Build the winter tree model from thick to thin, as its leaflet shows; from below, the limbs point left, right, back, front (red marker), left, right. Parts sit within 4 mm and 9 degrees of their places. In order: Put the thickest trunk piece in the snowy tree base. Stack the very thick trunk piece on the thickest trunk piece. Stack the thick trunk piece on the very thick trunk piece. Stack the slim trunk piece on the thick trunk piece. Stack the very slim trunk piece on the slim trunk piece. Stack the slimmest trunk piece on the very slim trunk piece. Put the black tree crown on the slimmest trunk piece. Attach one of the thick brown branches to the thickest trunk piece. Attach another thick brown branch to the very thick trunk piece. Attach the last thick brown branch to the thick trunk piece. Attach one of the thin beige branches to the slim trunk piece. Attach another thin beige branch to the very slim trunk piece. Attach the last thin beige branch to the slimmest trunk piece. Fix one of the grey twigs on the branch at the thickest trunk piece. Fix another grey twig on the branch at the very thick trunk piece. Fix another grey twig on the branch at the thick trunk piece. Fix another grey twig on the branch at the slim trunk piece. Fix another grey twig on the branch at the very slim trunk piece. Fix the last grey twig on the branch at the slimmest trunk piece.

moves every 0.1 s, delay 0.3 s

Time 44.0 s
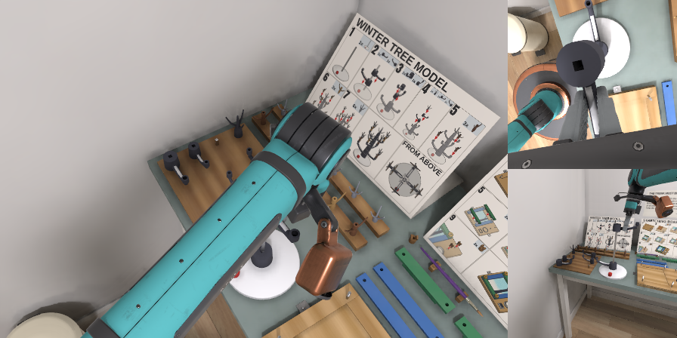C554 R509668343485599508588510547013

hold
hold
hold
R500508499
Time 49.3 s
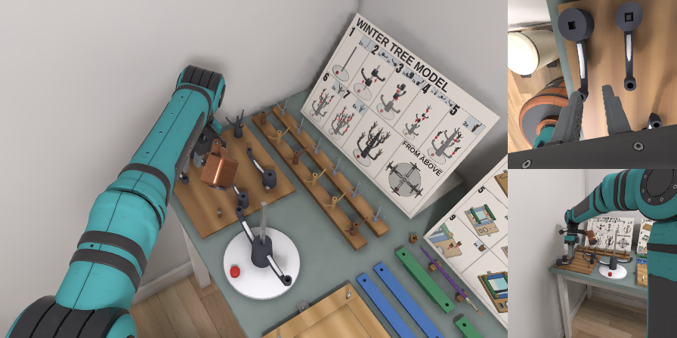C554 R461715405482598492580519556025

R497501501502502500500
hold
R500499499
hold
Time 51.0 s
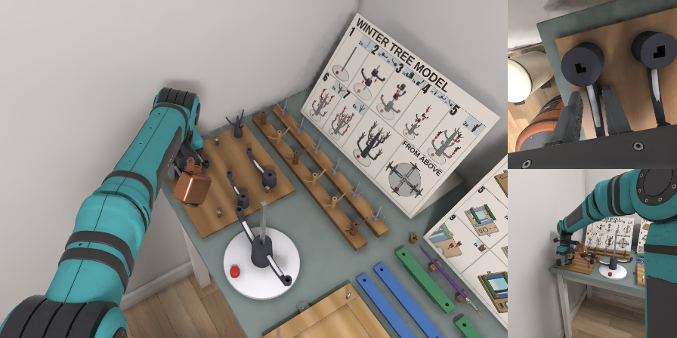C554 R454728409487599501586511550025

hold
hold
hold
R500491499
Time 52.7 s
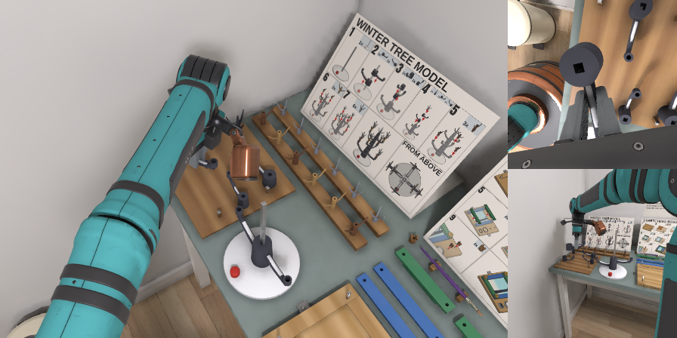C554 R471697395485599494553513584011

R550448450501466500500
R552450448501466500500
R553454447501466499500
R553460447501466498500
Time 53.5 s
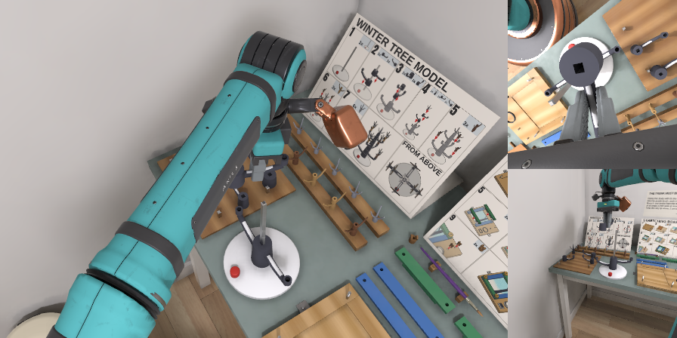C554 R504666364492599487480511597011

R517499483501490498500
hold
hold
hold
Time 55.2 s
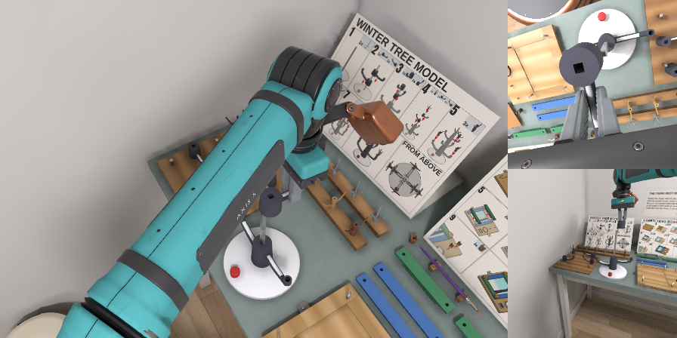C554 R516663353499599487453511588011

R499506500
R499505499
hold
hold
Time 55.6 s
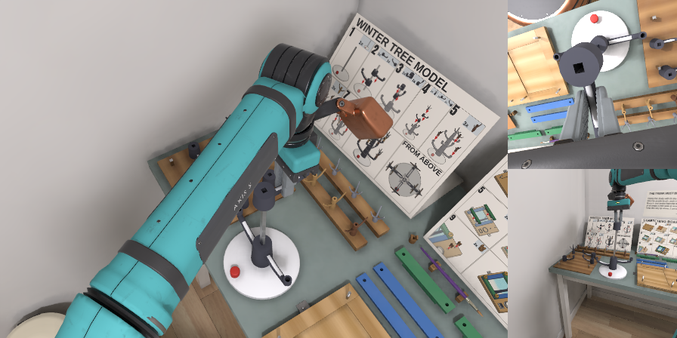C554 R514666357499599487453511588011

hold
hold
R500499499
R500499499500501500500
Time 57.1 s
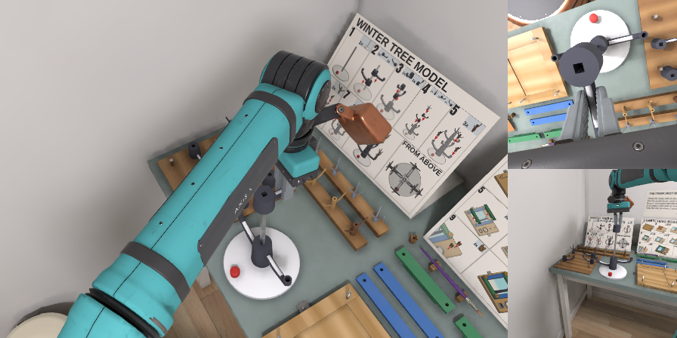C554 R514669356498599487454511588011

R500543501
R500553501
R500558501
R499559500
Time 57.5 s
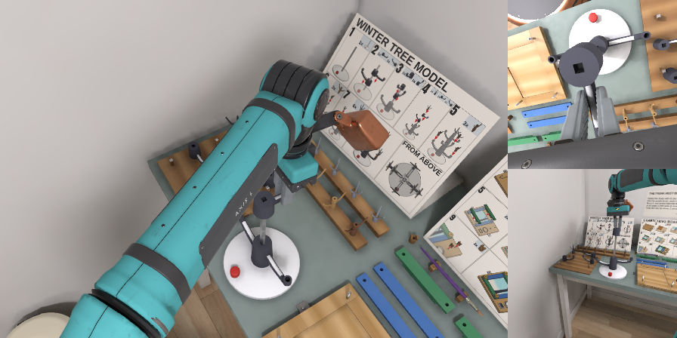C554 R514675357498599487454511588011

R499557499
R499548499
R499537500
R499525500
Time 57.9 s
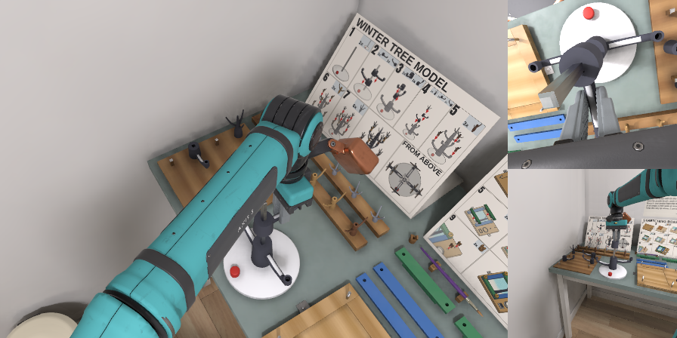C554 R514693357498599486454511588011

R499515500
R499508500
hold
hold
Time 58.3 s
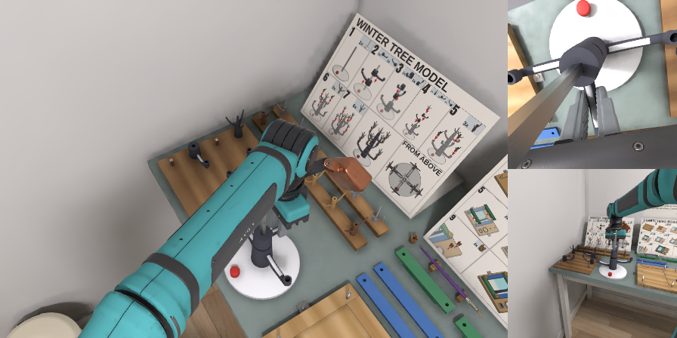C554 R514705357498599487454511588011

hold
R499499499500500500500
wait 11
R499499499500500500514
R499499499500500500513
hold
hold
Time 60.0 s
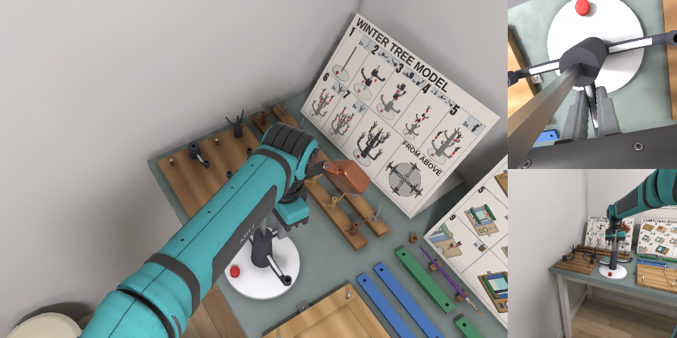C554 R514706357498599487454511588011

R499497499
R499490499
R499483500
R498480504501497500500
R496482509501492500500
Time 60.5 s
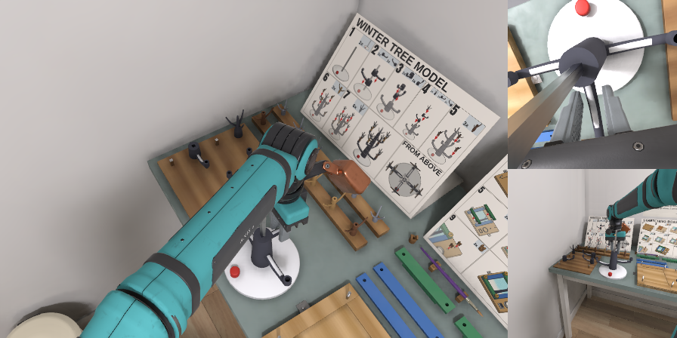C554 R514707357498599487453511588024

R493489519501483499500
R490496528502474499503
R489504538503464500500
R489510546503457501496
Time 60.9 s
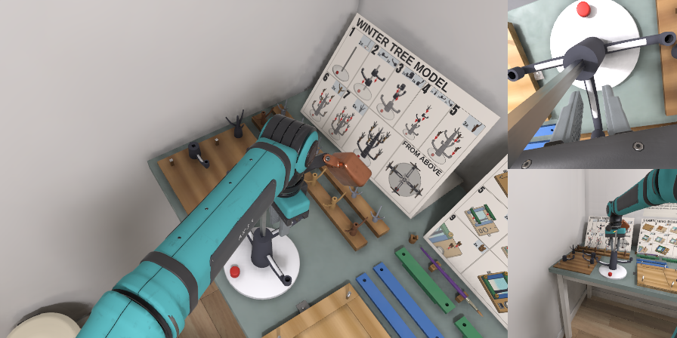C554 R513701358499599487451510587024

R490514552504453501500
R491519555504451502500
R491520555504450503500
R490521554504449503500
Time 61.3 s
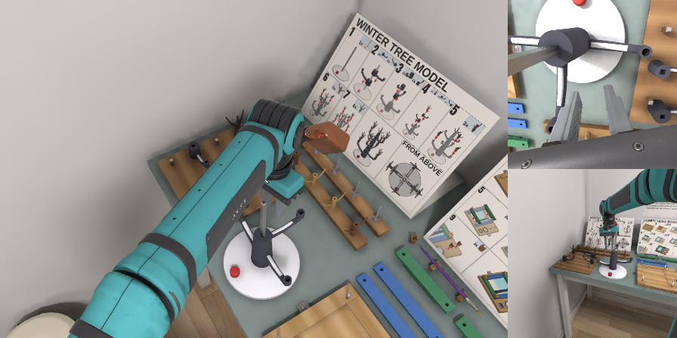C554 R510702369503599490424509564027

R490521555503449503500
R490520555503450504500
R492519553502452504500
R492519549502455504500
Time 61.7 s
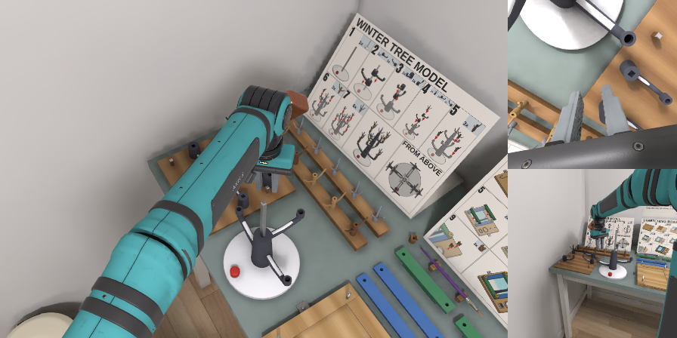C554 R508708387505600495401506514023

R494516540501463503500
R495512530501473503500
R497507518501484502500
hold
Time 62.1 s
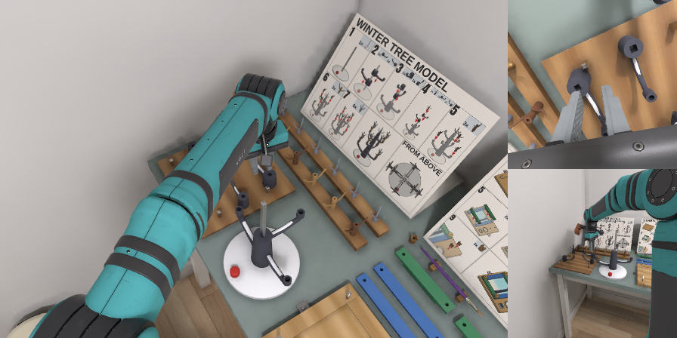C554 R505715404502600499408502461023

hold
hold
hold
R500505499
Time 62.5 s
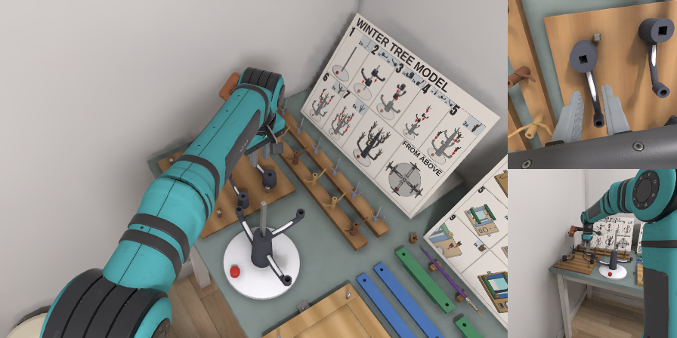C554 R504718412500600500420500440023

R500512498
R499520498
R499523498
R499521498500500499500
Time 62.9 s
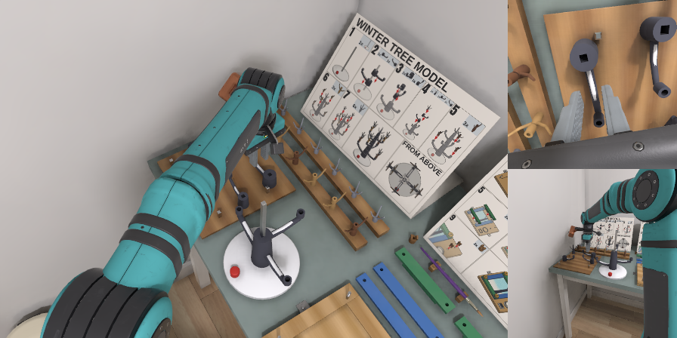C554 R504719412500600501421500439023

R499517499
R499510499
R499504499500500500500
hold
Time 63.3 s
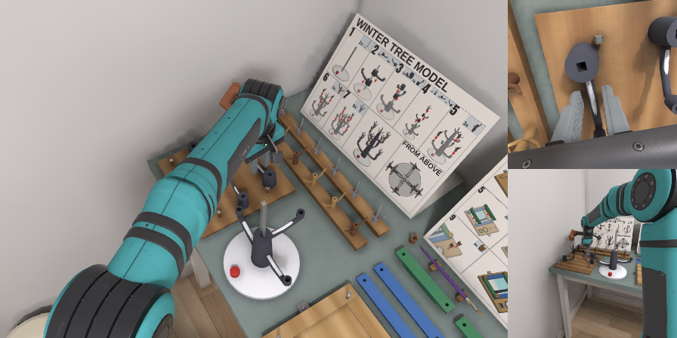C554 R504727412500600500421500439023

R500499499500500500477
hold
hold
hold
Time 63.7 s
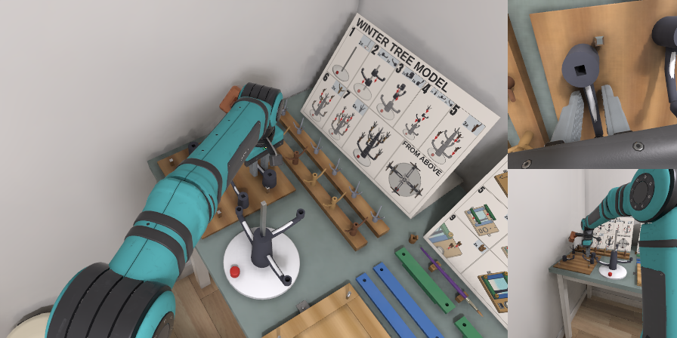C554 R504729412500600500421500439023

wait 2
R498491499
R498483499
R498475498
R498472496500498500500
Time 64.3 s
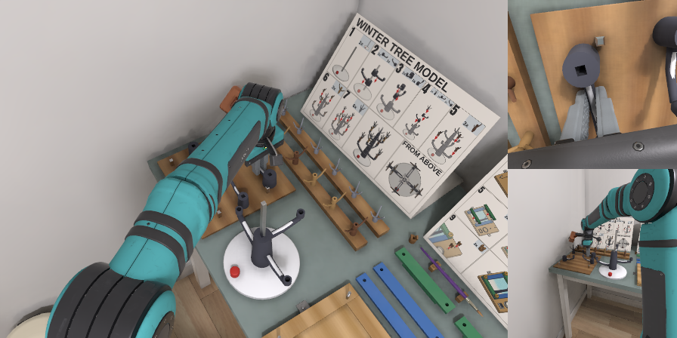C554 R504729412500600500421500439010

R498470489500493500500
R496468480500487500500
R494462467500478500500
R492455456500471500500
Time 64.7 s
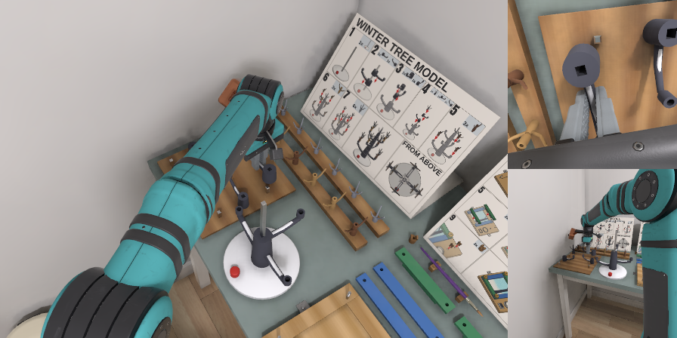C554 R504722411500600500421500438010

R490449448500466500500
R488446444500464500500
R487445444499463500500
R487444445499463500500
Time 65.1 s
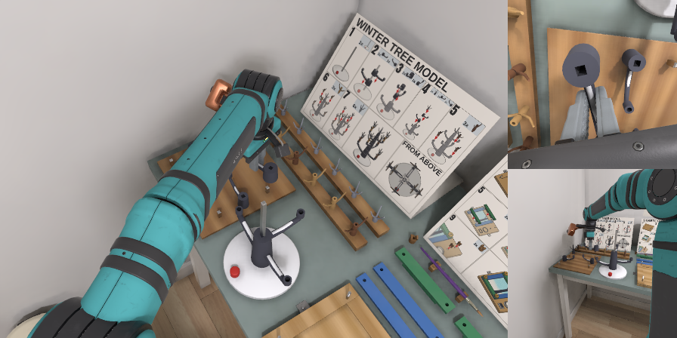C554 R502710401500600501439501421010

R488445446499463500500
R489446444499463500500
R489447442499462500500
R489448441499463500500
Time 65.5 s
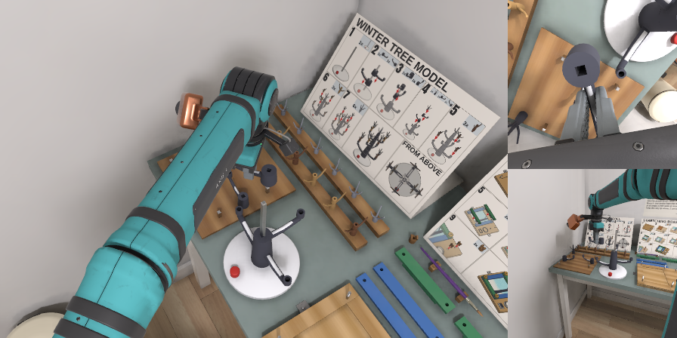C554 R498692384500600501477501403010

R490450446499465500500
R490455453499468500500
R492465464499475500500
R494476473499482500500
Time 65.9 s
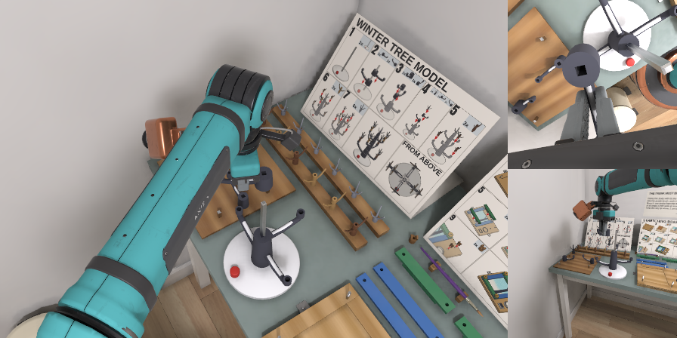C554 R495676365500600501519501402010

R497486483499490500500
hold
hold
hold
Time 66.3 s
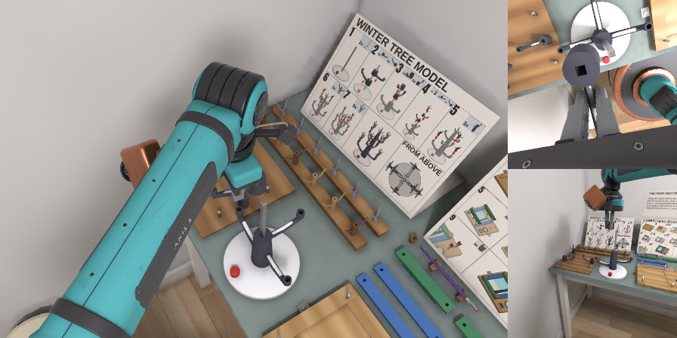C554 R492665354499600500545501411010

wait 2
R503499492
R507499486
R510502482
R510505483
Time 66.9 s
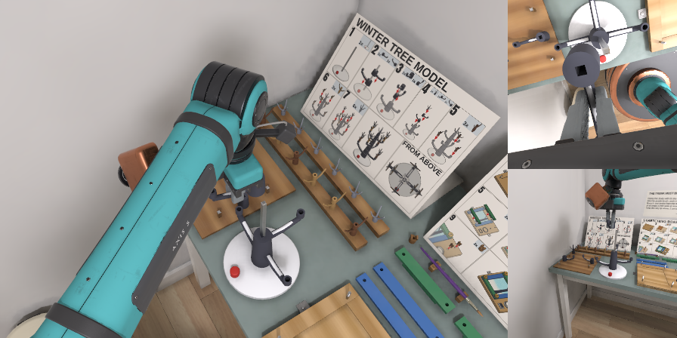C554 R492664353499600500547500412010

R507507488
R504507493
R501506497
R500506498
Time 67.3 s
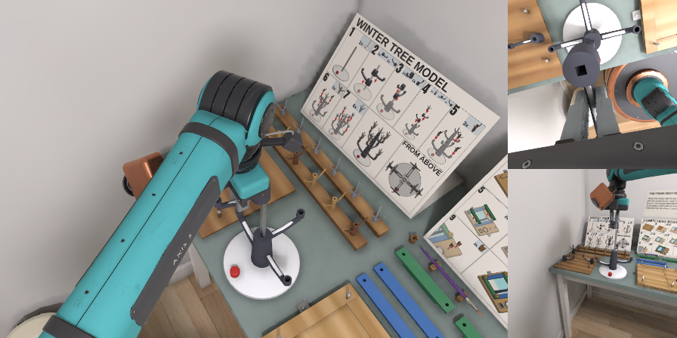C554 R495665348499600500547501412010

R500504499
hold
hold
hold
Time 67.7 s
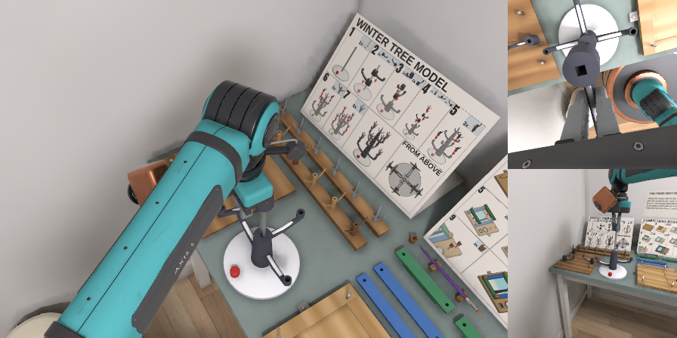C554 R496667347499600500547500412010

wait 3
R501499498
hold
hold
R501507499
R501516499
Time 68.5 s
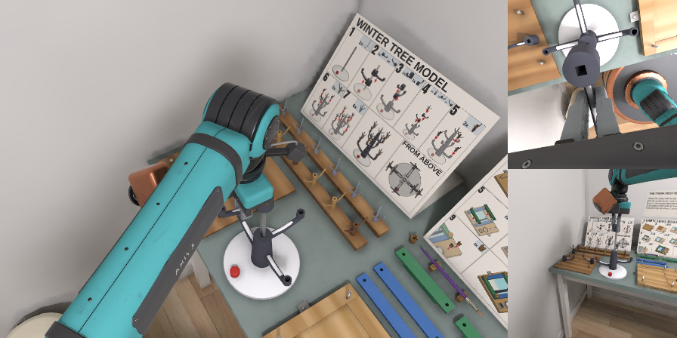C554 R496668347499600500547500412010

R501533500
R501546500
R500555500
R499556500
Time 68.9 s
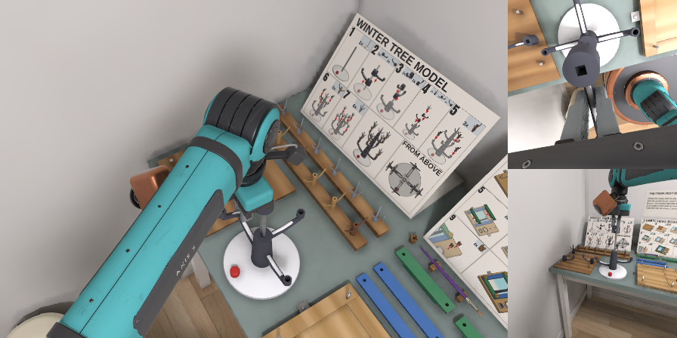C554 R496671347499600500547500412010

R499549499
R500539499
R500526499501500500500
R500516498
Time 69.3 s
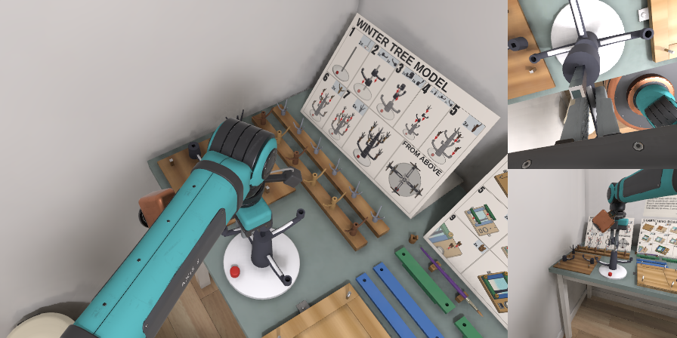C554 R496688347499600500547500412010

hold
hold
R499500499
hold
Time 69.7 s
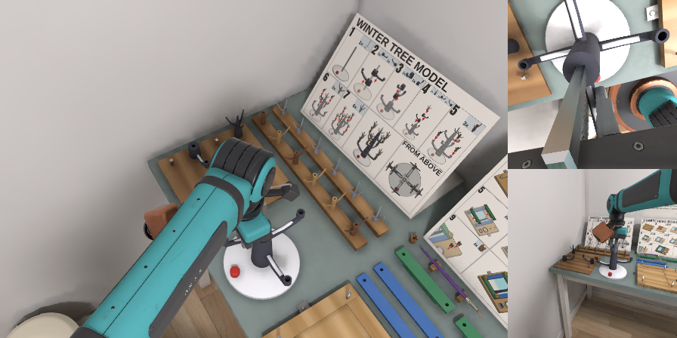C554 R496697347499600500547501412010

hold
R500499499
R500499499500500500514
R500499499500500500513
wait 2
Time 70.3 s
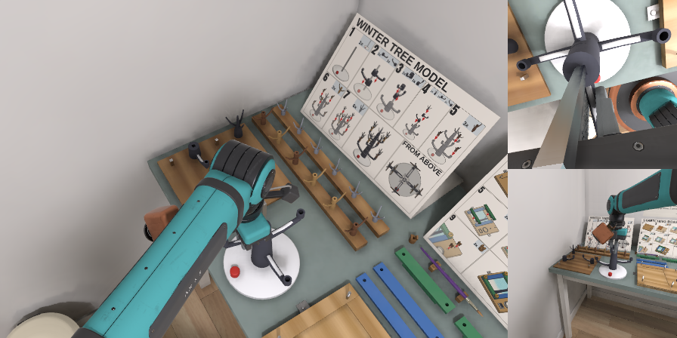C554 R496697347499600500547501412010

R500498499
R500491499
R501485500500501500500
R499482502500505500500
R497484505500510500500
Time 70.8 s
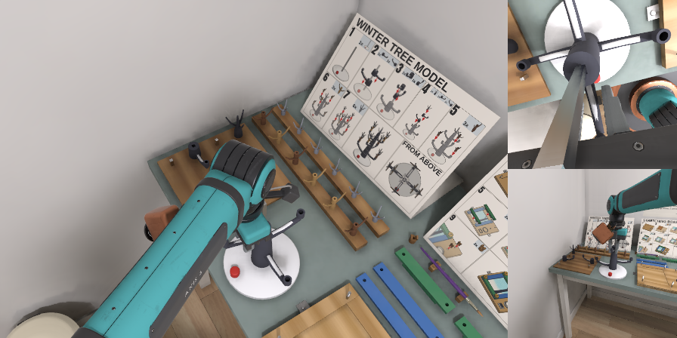C554 R496697347499600500547501412023

R494487510500519500500
R492490514500526499503
R490493519500534499500
R488496523500540500496
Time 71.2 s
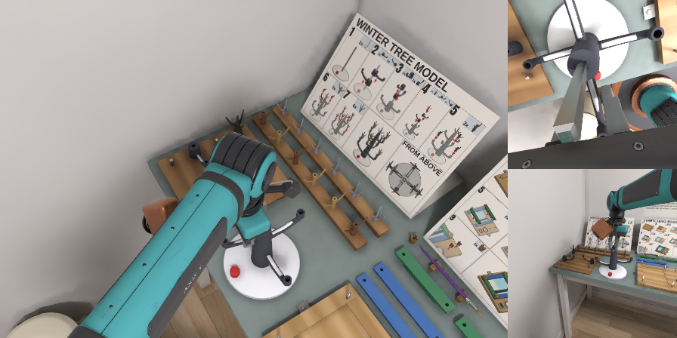C554 R496693348499600500543501410023

R487500526500546500500
R486503527500549500500
R485505529500551500500
R484505529501552500500
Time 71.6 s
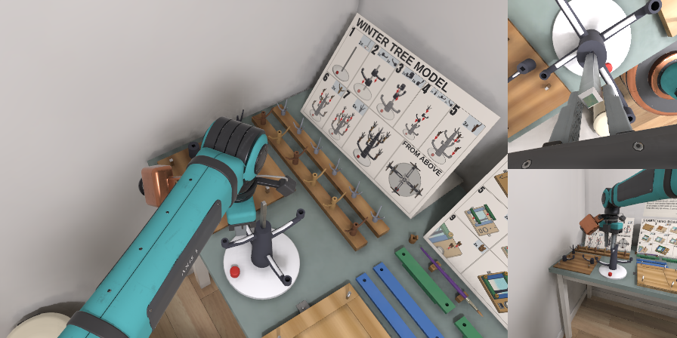C554 R493690353500600500510500400025

R484506529501552500500
R485506528501552500500
R485507528501552500500
R485508528500552500500
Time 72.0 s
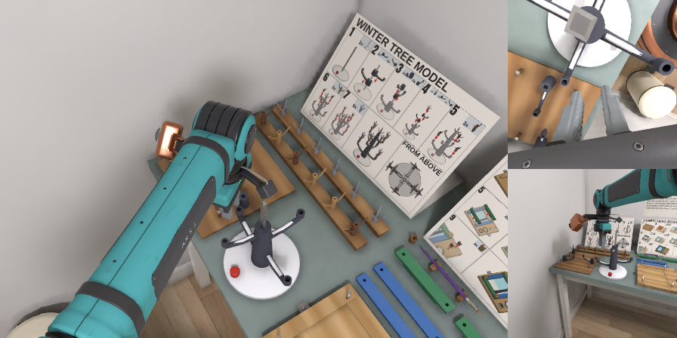C554 R488692363500600499455499411022

R485509528500552500500
R486510528500552500500
R487510528501552500500
R487509528501552500500
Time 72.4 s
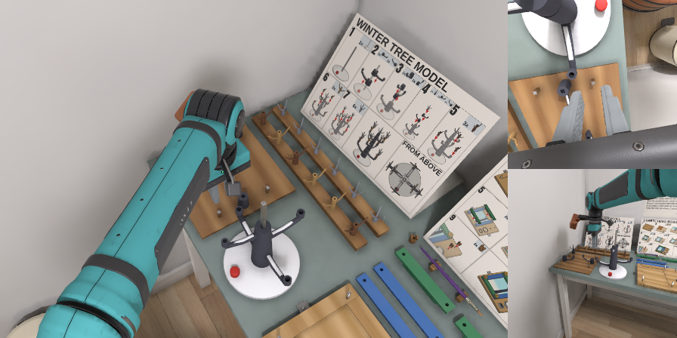C554 R484694372500600499413499451022

R487509528500552500500
R487509528500552500500
R487509528500552499500
R488509527500552499500
